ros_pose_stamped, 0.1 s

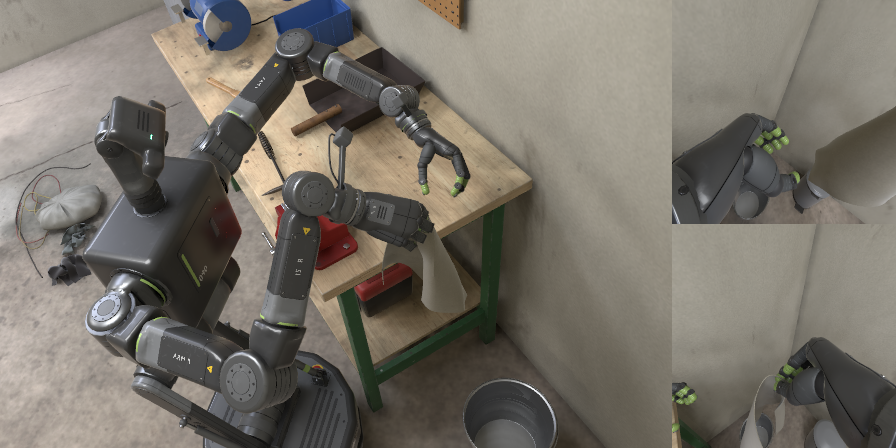R 530 29 1329, 24 49 -84, 96 -21 15, 0, tips 15 39 125, 19 52 126, 5 50 126, -12 47 122, -28 49 110. L 522 246 1174, 6 -82 -57, -100 -7 -1, 44, tips 15 -17 124, 21 -76 125, 4 -76 125, -13 -76 121, -28 -79 109. Camera 710 -629 2144, -30 58 -76, 95 28 -16
right_pose: {position: {x: 0.5297, y: 0.0291, z: 1.3292}, orientation: {x: -0.735, y: -0.616, z: -0.259, w: 0.114}}
right_gripper: {position: 0.0000}
right_thumb: {thumb_x: 0.0152, thumb_y: 0.0391, thumb_z: 0.1247}
right_index: {index_x: 0.0187, index_y: 0.0517, index_z: 0.1257}
right_middle: {middle_x: 0.0046, middle_y: 0.0495, middle_z: 0.1263}
right_ring: {ring_x: -0.0124, ring_y: 0.0466, ring_z: 0.1220}
right_little: {little_x: -0.0279, little_y: 0.0493, little_z: 0.1096}
left_pose: {position: {x: 0.5216, y: 0.2464, z: 1.1737}, orientation: {x: 0.649, y: -0.604, z: 0.341, w: 0.313}}
left_gripper: {position: 0.0442}
left_thumb: {thumb_x: 0.0148, thumb_y: -0.0170, thumb_z: 0.1243}
left_index: {index_x: 0.0208, index_y: -0.0761, index_z: 0.1253}
left_middle: {middle_x: 0.0039, middle_y: -0.0763, middle_z: 0.1252}
left_ring: {ring_x: -0.0127, ring_y: -0.0763, ring_z: 0.1212}
left_little: {little_x: -0.0275, little_y: -0.0788, little_z: 0.1089}

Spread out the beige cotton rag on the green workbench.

right_pose: {position: {x: 0.5360, y: 0.0162, z: 1.3284}, orientation: {x: -0.797, y: -0.526, z: -0.278, w: 0.105}}
right_gripper: {position: 0.0003}
right_thumb: {thumb_x: 0.0193, thumb_y: 0.0706, thumb_z: 0.1093}
right_index: {index_x: 0.0196, index_y: 0.0338, index_z: 0.1178}
right_middle: {middle_x: 0.0049, middle_y: 0.0396, middle_z: 0.1206}
right_ring: {ring_x: -0.0124, ring_y: 0.0465, ring_z: 0.1220}
right_little: {little_x: -0.0278, little_y: 0.0498, little_z: 0.1096}
left_pose: {position: {x: 0.5216, y: 0.2468, z: 1.1736}, orientation: {x: 0.649, y: -0.604, z: 0.341, w: 0.313}}
left_thumb: {thumb_x: 0.0147, thumb_y: -0.0171, thumb_z: 0.1243}
left_index: {index_x: 0.0208, index_y: -0.0767, index_z: 0.1252}
left_middle: {middle_x: 0.0040, middle_y: -0.0771, middle_z: 0.1258}
left_ring: {ring_x: -0.0126, ring_y: -0.0764, ring_z: 0.1212}
left_little: {little_x: -0.0281, little_y: -0.0781, little_z: 0.1095}
